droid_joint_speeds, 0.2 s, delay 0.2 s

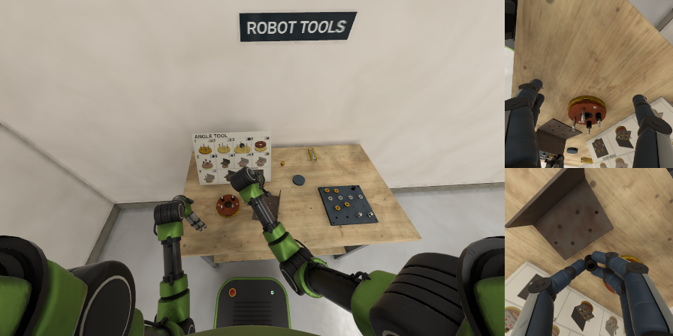R joints -34 13 101 -40 -100 -117, 508 -14 119, 1 -1 -100, -75 66 -1, 6, tips 0 -12 144, 12 13 146, -12 9 146. L joints 12 -17 129 -1 -70 -156, 427 262 97, 13 -22 -97, 86 50 0, 126, tips 0 75 145, 12 -74 147, -12 -74 147. Torso joints 667. Base. Head 0 52. Camera 108 1 846, 62 0 -78, 0 -100 0

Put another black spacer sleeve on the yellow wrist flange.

[-0.24, 0.17, -0.31, -0.03, -0.03, 0.27, 1.00, 0.000, 0.000, 0.000, 0.000, 0.000, 0.000, 0.000, 0.000, 0.000, 0.00, 0.00, 0.00, 0.00, 0.00, 0.00, 0.00, 0.000, 0.000, 0.000, 0.000, 0.000, 0.000, 0.000, 0.000, 0.000, 0.000, 0.000, 0.000, 0.00, 0.00, 0.00]
